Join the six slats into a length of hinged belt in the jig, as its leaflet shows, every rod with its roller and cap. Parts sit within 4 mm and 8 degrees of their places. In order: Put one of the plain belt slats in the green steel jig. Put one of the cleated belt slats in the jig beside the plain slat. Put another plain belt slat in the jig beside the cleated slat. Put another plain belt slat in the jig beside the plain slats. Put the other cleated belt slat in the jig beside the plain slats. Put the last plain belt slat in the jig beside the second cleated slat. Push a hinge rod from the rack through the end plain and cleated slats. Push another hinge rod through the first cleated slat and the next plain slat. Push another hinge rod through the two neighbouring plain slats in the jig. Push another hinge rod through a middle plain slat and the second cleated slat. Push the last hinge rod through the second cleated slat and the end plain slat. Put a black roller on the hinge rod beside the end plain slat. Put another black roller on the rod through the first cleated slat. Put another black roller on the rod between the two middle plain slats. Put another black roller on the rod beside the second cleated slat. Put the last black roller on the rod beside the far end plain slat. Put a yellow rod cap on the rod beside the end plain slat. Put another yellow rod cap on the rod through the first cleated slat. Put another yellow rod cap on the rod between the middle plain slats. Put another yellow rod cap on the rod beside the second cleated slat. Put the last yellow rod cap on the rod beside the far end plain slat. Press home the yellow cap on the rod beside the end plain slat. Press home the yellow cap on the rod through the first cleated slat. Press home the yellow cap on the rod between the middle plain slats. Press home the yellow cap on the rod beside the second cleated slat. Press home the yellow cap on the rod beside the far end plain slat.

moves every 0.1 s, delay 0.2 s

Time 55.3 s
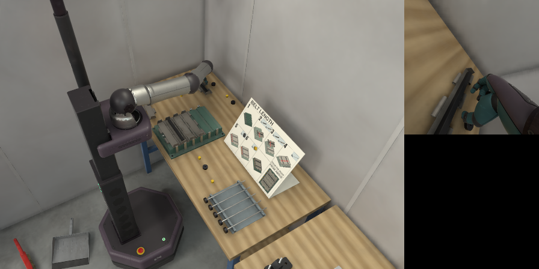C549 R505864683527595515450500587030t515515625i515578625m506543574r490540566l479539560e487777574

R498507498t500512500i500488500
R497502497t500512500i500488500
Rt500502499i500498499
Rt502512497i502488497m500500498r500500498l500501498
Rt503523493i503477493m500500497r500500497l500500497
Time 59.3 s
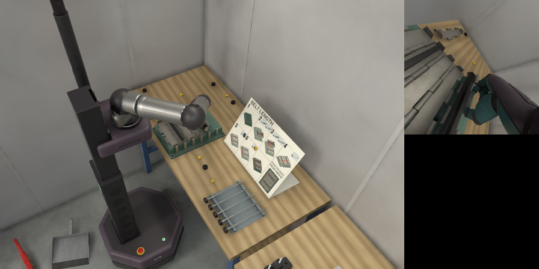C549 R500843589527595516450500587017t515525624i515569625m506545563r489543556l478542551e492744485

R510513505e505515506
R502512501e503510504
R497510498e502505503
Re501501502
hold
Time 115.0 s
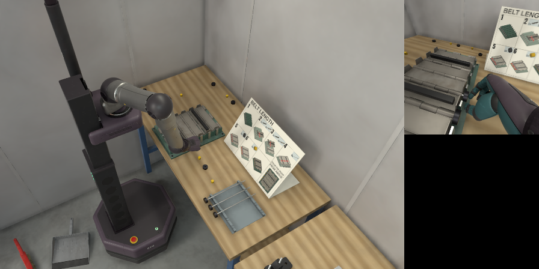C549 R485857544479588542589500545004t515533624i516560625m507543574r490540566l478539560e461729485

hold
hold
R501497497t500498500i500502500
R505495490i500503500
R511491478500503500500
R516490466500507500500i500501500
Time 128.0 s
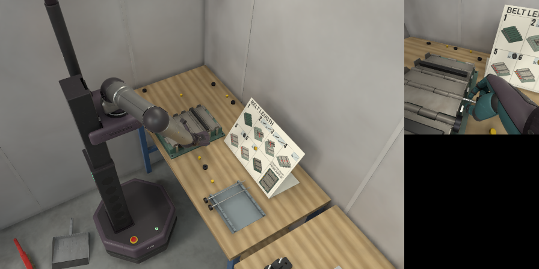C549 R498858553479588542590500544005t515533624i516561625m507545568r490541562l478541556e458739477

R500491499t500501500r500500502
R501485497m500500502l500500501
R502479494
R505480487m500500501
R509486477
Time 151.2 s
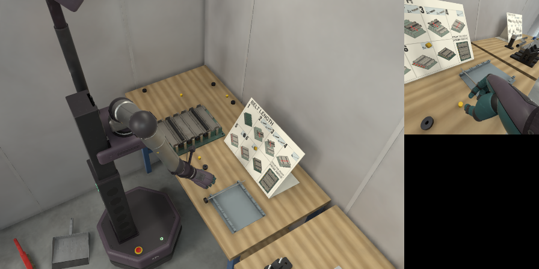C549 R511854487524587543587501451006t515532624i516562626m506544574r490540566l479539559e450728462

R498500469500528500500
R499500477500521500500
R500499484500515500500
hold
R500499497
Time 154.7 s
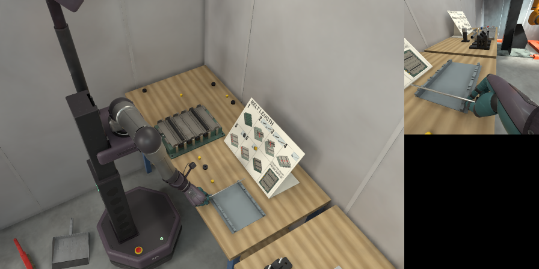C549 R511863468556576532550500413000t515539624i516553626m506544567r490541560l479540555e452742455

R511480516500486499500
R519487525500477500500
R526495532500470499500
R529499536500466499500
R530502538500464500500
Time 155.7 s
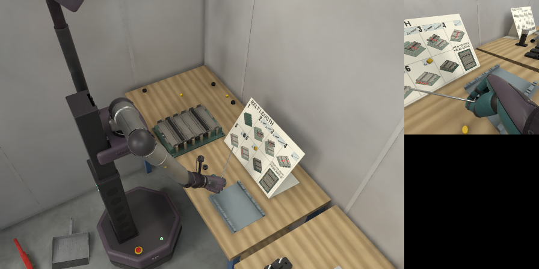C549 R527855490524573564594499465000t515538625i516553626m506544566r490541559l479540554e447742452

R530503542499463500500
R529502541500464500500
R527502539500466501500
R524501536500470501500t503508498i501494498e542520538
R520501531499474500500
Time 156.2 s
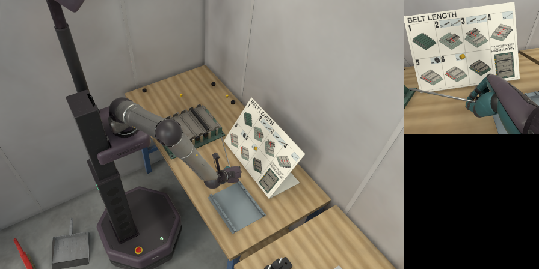C549 R539857507489574566599499517000t514538625i516553626m506544566r490541559l479540554e470745466

R516500524499480500500
R511501517500485500500
R506500511500491500500
R502499506
hold
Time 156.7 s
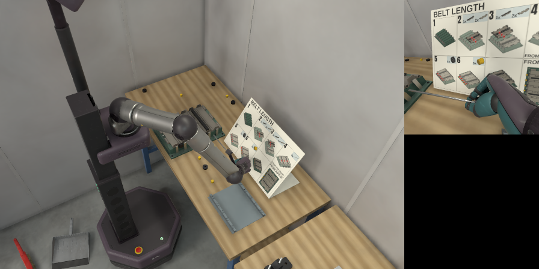C549 R546858517468574559588500548000t515537625i517552626m506544566r490541559l479540554e484753480

hold
R499499500
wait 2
R499498501500501500500
R499498503500502500500i501496499
R499497504500504500500
R498496505500505500500
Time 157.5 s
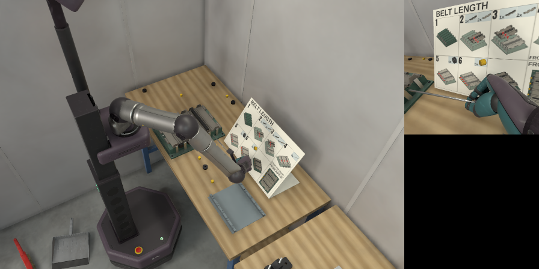C549 R546858518467574558587500549000t515537625i517552626m506544566r490541559l479540554e485754481

R498497505
R497498505
R498499504
R498499503
hold
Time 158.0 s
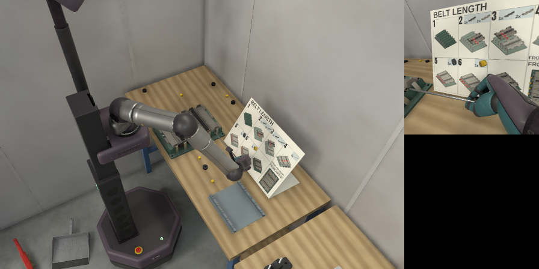C549 R546857520470574560589500545000t515538625i517553626m506544566r490541559l479540554e485752481

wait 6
R498499501
R497499502
R495500504
R494500505
R494501506
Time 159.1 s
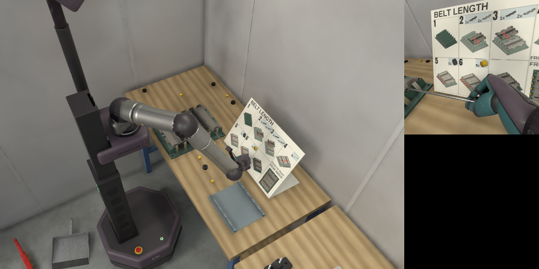C549 R546857521470574560589500545000t515538625i517553626m506544566r490541559l479540554e485751481

R494501506
R495502506e499501498
R496502507e500503498
R496502507
R496502507
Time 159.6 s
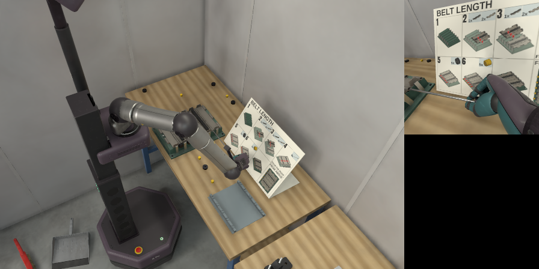C549 R544858523470574560589500545000t515538625i517553626m506544566r490541559l479540554e484751481

R497501506
R497500505
hold
hold
hold
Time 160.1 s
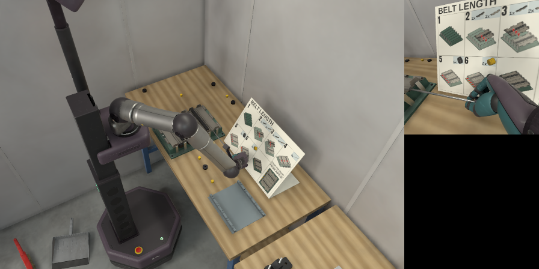C549 R543859526470574560589500545000t515538625i517553626m506544566r490541559l479540554e484751481

hold
R496498506499500499500
R492498512498500499500
R486498522497500498500
R482498528496500498500e496486502
R479498533495500498500e495485502
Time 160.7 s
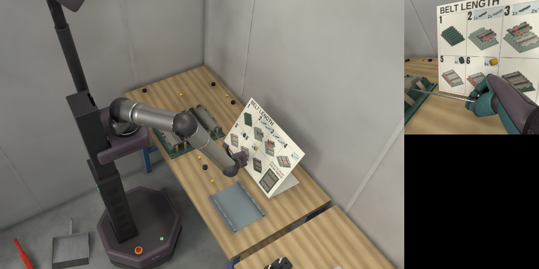C549 R542859527470575559589500545000t515538625i517553626m506544566r490541559l479540554e484750482

R479497534495500497500
R478497534494500497500
R478497535494500497500
R478497535494500497500e496493498
R478497535495500497500e496498494
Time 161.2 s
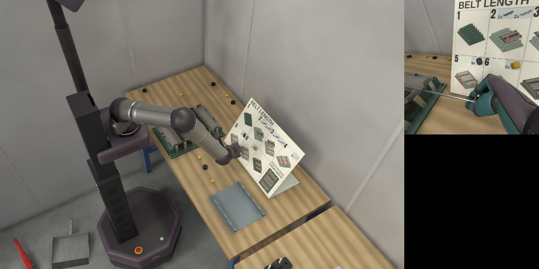C549 R535859540473580554589500545000t515538625i517553626m506544566r490541559l479540554e482744483

R479497534495500497500e495503489
R478498535495500497500e494510484
R478498535495500497500e492523475
R478499534495500498500t501506498i500496499
R481498529496499498500t500502500i500499500e484552457
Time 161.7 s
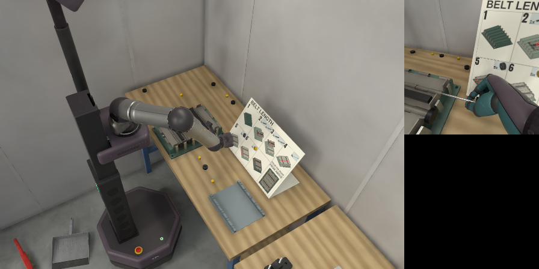C549 R527858554476585547589500545000t515538625i517553626m506544566r490541559l479540554e480743480

R486497522497500499500t500499500i500501500e485553464
R492497512498500498500t500497500i500503500
Rt501495499i500505500
R498499502t501494499i499512500m500500504r500500502l500500502
R499499501500500500500t500495499i498513498m500500506r500499505l500499504
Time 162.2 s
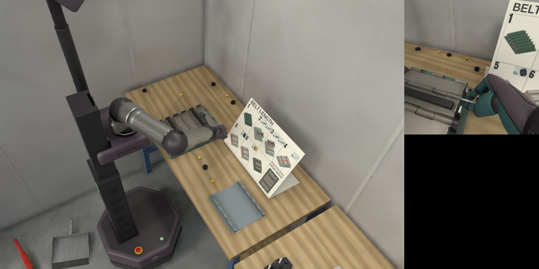C549 R520858565478588542589501545000t515536625i517553626m506544566r490541559l479540554e475761466

Rt500499500i499508498m500500506
Rt499502500i499501499m500499503r500499503l500499504
Ri500497501m500500502r500500502l500500502
Rm500500502
R499498500
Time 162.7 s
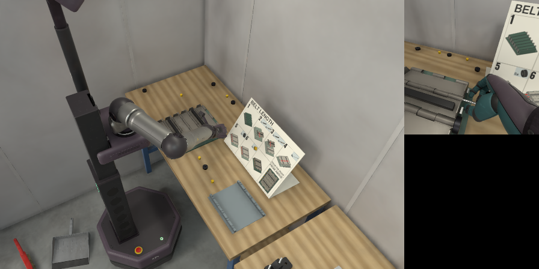C549 R520858566479588542589500545007t515532624i516564625m506544572r490540564l478539558e475763465

R499494499r500500501
R499488498
R499481495
R501479491
R505483482e508425546
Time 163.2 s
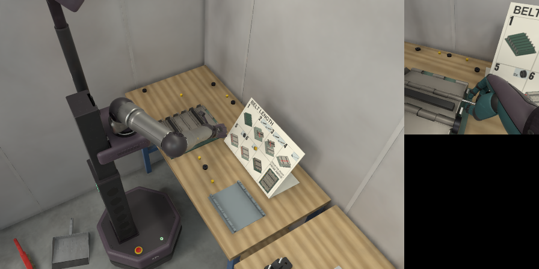C549 R520857566479588542589500545004t515533624i516561626m507544574r490540566l478539559e475761465

R509491475e510429554
R510502474
R505512480
R498517490
R493517500
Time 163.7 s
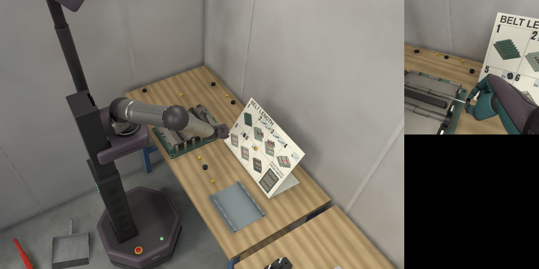C549 R523851558479588542589500545004t515533624i516561626m507544574r490540566l478539559e477737480

R490512511e493543464
R488506517e482564448
R488500517e479565451
R491497513e482554465
R494497511e490536482
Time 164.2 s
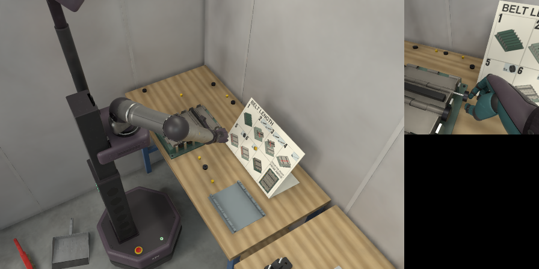C549 R520858559478588542589501545004t515533624i516561626m507544574r490540566l478539559e476750470

R494499511e493527488
R494499509
R495499506
R497499504
hold
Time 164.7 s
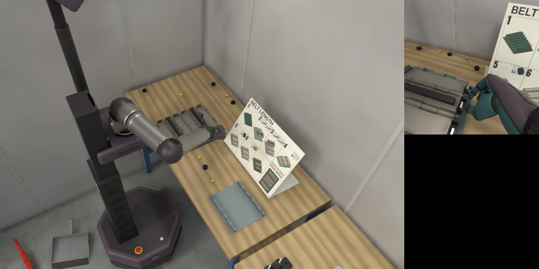C549 R518857564479588542589500545004t515533624i516560626m507544574r490540566l478539559e470767460

hold
R498499501t500499500i500501500
R501496497t500498500i500502500
R503494490500499500500t500494500i499507499
R506491478497497497500t500487500i499516499e504449515
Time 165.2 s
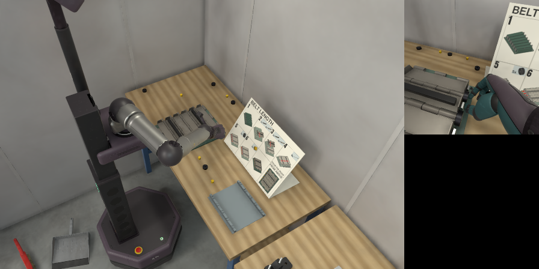C549 R518857564479588542590500544004t515533624i515560626m507544574r490540566l478539559e470768460

R506491467494495494500i499512500e495454507
R498493457488489488500e484464497
R487497451483484483500e471480482
R478501447478479478500
R474504446476477477500
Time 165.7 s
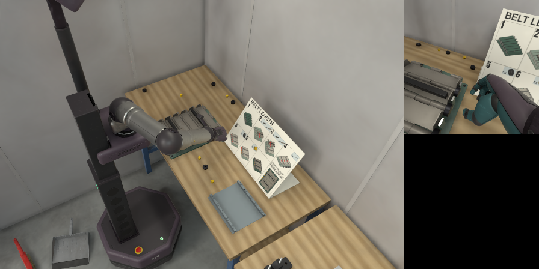C549 R519855555482592535587498550023t515520624i515574625m507544574r490540566l478539559e469753462

R474505448476477477500
R475505450477478478500
R478504456479481480500
R481504462482484483500
R486503472486488487500
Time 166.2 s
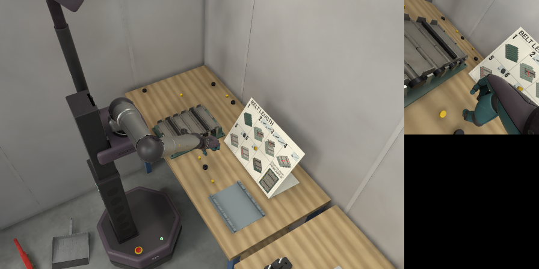C549 R511856531507600501565494575024t515519624i514574625m507544574r490540566l478539559e451752451

R490502480490491491500
R494501489
R497501494
hold
hold
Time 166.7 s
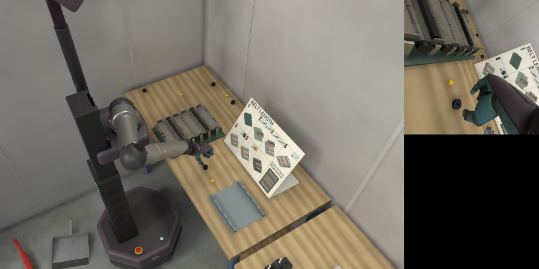C549 R506857518526595485550500586024t515519624i514574625m507544574r490540566l478539559e438754445

hold
hold
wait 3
R499503501
R499507500
R500514500
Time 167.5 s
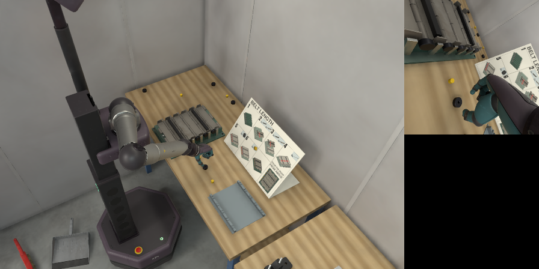C549 R506857518526595485550500586024t515519624i514574625m507544574r490540566l478539559e438754445

R500519499
R500523500
R500522500t500506500i500494500
R499518501t501502500i501498500
R500513500t501506499i501495499m500500498r500500498l501500499
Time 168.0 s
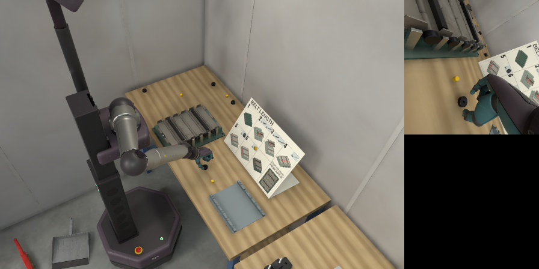C549 R506864518526595485550500586024t515520624i514574625m507544574r490540566l478539559e438761443

R499507501t500504500i500495500m499500500r499500500l501500501
Ri500496500
Ri500497501m500500501r500500501l500500501
Rt500503500i500495500
Rt500501500i500499500
